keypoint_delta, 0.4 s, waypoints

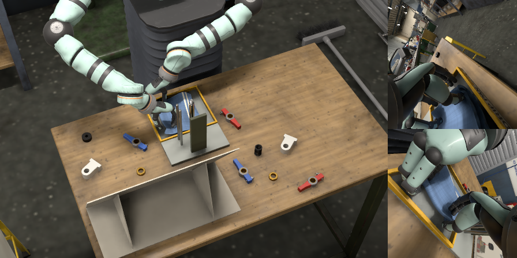R -108 1522 1188, 8 98 -19, 92 0 39, 27, tips 13 21 105, 18 62 105, 3 58 105. L -143 1524 1275, 9 98 -19, 92 -1 39, 28, tips 13 -17 104, 18 -58 105, 4 -58 105. Base. Camera 1549, -1 79 61, 100 1 0

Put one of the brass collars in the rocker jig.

R483467499505501501497500497t500500500i500495500m500501501 L482464497495500498504500502t500496500i500499500m500500501 B500500500
